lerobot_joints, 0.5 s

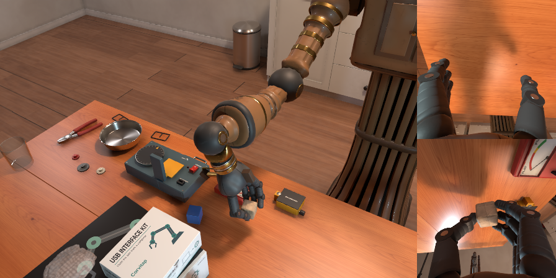R joints 46 6 55 -153 108 -6, 661 -210 78, -12 37 -92, -99 -15 6, 31, tips 0 -23 144, 23 24 146, 0 25 146, -23 17 145. L joints 49 0 54 0 -103 90, 699 237 83, 0 0 -100, 0 -100 0, 126, tips 0 76 145, 23 -74 147, 0 -74 147, -23 -74 147. Torso joints 722. Camera 1162 67 783, -61 -47 -64, -57 82 -6
{"right_j1.pos": 45.7, "right_j2.pos": 5.9, "right_j3.pos": 55.5, "right_j4.pos": -153.4, "right_j5.pos": 108.3, "right_j6.pos": -5.7, "right_grip.pos": 25, "right_thumb_x.pos": 0.0, "right_thumb_y.pos": -23.4, "right_thumb_z.pos": 144.0, "right_index_x.pos": 23.0, "right_index_y.pos": 23.5, "right_index_z.pos": 146.1, "right_middle_x.pos": 0.0, "right_middle_y.pos": 25.3, "right_middle_z.pos": 146.5, "right_ring_x.pos": -23.0, "right_ring_y.pos": 16.8, "right_ring_z.pos": 144.7, "left_j1.pos": 48.5, "left_j2.pos": 0.1, "left_j3.pos": 54.5, "left_j4.pos": 0.1, "left_j5.pos": -103.1, "left_j6.pos": 90.0, "left_grip.pos": 100, "left_thumb_x.pos": 0.0, "left_thumb_y.pos": 75.8, "left_thumb_z.pos": 144.9, "left_index_x.pos": 23.0, "left_index_y.pos": -74.1, "left_index_z.pos": 146.5, "left_middle_x.pos": 0.0, "left_middle_y.pos": -74.1, "left_middle_z.pos": 146.5, "left_ring_x.pos": -23.0, "left_ring_y.pos": -74.1, "left_ring_z.pos": 146.5, "t1.pos": 721.8}

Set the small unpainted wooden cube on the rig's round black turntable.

{"right_j1.pos": 37.8, "right_j2.pos": 20.5, "right_j3.pos": 72.6, "right_j4.pos": -138.1, "right_j5.pos": 111.5, "right_j6.pos": 13.7, "right_grip.pos": 13, "right_thumb_x.pos": 0.0, "right_thumb_y.pos": -11.6, "right_thumb_z.pos": 139.7, "right_index_x.pos": 23.0, "right_index_y.pos": 15.6, "right_index_z.pos": 144.1, "right_middle_x.pos": 0.0, "right_middle_y.pos": 14.9, "right_middle_z.pos": 144.0, "right_ring_x.pos": -23.0, "right_ring_y.pos": 15.7, "right_ring_z.pos": 144.4, "left_j1.pos": 48.5, "left_j2.pos": 0.1, "left_j3.pos": 54.6, "left_j4.pos": 0.0, "left_j5.pos": -103.1, "left_j6.pos": 90.0, "left_grip.pos": 100, "left_thumb_x.pos": 0.0, "left_thumb_y.pos": 75.8, "left_thumb_z.pos": 144.8, "left_index_x.pos": 23.0, "left_index_y.pos": -74.1, "left_index_z.pos": 146.5, "left_middle_x.pos": 0.0, "left_middle_y.pos": -74.1, "left_middle_z.pos": 146.5, "left_ring_x.pos": -23.0, "left_ring_y.pos": -74.1, "left_ring_z.pos": 146.5, "t1.pos": 721.8}
